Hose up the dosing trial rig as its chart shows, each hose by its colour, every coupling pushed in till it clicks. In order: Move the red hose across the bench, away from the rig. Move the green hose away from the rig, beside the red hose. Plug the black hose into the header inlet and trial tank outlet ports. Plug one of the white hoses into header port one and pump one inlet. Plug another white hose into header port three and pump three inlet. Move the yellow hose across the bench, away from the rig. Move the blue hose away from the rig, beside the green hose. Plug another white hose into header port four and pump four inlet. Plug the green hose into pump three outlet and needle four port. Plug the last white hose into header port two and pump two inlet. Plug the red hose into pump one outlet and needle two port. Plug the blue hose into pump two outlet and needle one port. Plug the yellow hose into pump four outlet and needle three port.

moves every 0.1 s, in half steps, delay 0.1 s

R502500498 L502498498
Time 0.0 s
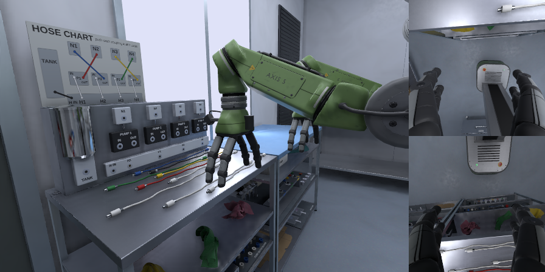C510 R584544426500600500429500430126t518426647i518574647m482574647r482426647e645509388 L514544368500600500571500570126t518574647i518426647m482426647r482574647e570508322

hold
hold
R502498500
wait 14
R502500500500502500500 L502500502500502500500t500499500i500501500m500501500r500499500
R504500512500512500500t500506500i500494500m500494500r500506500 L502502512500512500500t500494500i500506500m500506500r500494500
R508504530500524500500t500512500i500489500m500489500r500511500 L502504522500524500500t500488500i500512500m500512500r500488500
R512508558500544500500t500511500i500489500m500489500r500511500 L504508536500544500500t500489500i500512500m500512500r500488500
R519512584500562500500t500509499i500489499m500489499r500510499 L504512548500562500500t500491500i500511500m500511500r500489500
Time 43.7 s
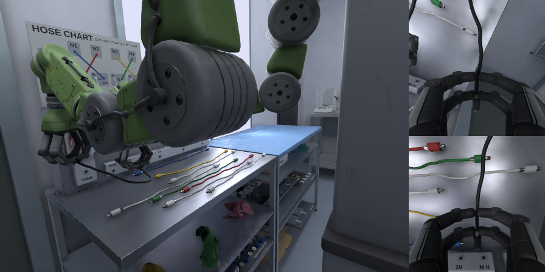C510 R433558421504600502433504426001t519491630i518508631m482509630r482490630e504506400 L404538382495600505468503405001t518509631i518492631m482491630r482509630e462506334

R448540542 L486496514494502496500
R468528534500500504500 L498496506
R482516522
R492508512
R498504506
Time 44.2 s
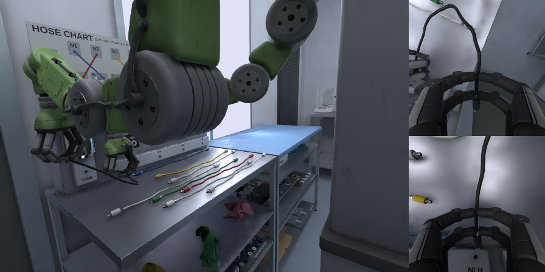C510 R419568429506600500436504424001t519491630i518508631m482509630r482490630e490501406 L399538385500600500465500406001t518509631i518492631m482491630r482509630e456502339

hold
hold
R502500502
hold
L504498500
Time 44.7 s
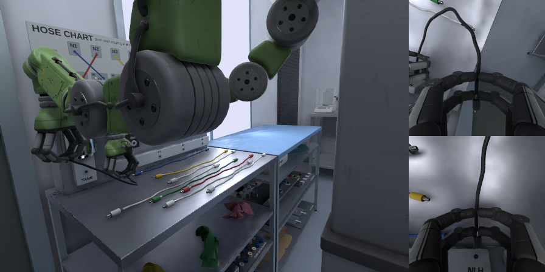C510 R418569430505600501435504424001t519491630i518508631m482509630r482490630e490501407 L399538385500600500466500406001t518509631i518492631m482491630r482509630e456502339

hold
hold
R504498500 L504498502
R504498502
hold
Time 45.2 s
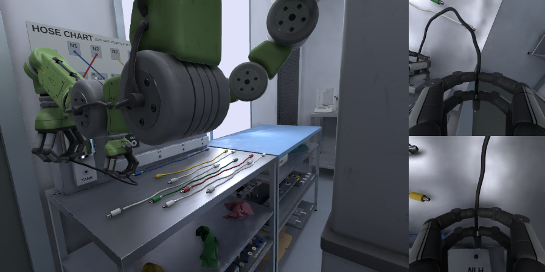C510 R418569430505600501435504424001t519491630i518508631m482509630r482490630e490501407 L399538385500600500466500406001t518509631i518492631m482491630r482509630e456502339

hold
hold
R496496510
R488494522502498502500
R484496522 L502498500
R488498514
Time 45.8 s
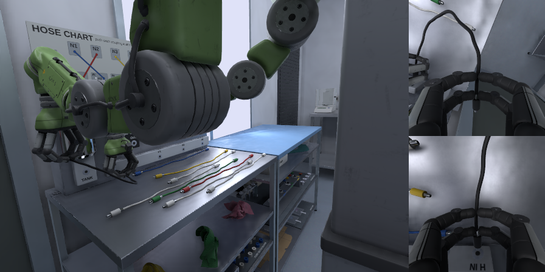C510 R417568433504600501436504423001t519491630i518508631m482509631r482490630e488499408 L399538385500600500466500406001t518509631i518492631m482491630r482509630e456502339

R492496508
R496496504
hold
R500496502
hold
